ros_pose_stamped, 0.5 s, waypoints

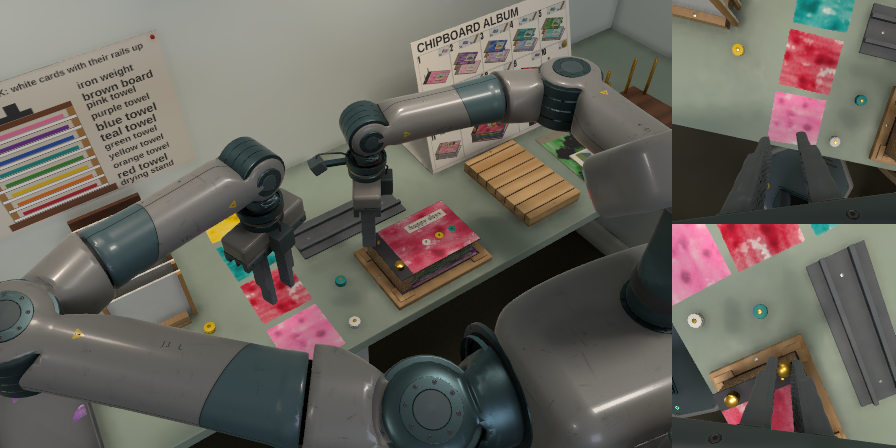R 557 117 85, 0 0 -100, 93 -36 0, 17. L 440 319 168, 0 0 -100, 54 -84 0, 32. Camera -183 380 966, 66 -18 -73, -33 -94 -7
right_pose: {position: {x: 0.5569, y: 0.1173, z: 0.0850}, orientation: {x: -0.825, y: -0.565, z: 0.000, w: 0.003}}
right_gripper: {position: 0.0168}
left_pose: {position: {x: 0.4404, y: 0.3195, z: 0.1678}, orientation: {x: 0.960, y: 0.279, z: -0.001, w: 0.001}}
left_gripper: {position: 0.0316}

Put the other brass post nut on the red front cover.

right_pose: {position: {x: 0.5525, y: 0.1034, z: 0.0839}, orientation: {x: -0.825, y: -0.564, z: 0.001, w: 0.002}}
right_gripper: {position: 0.0098}
left_pose: {position: {x: 0.4400, y: 0.3206, z: 0.1675}, orientation: {x: 0.960, y: 0.279, z: -0.001, w: 0.001}}
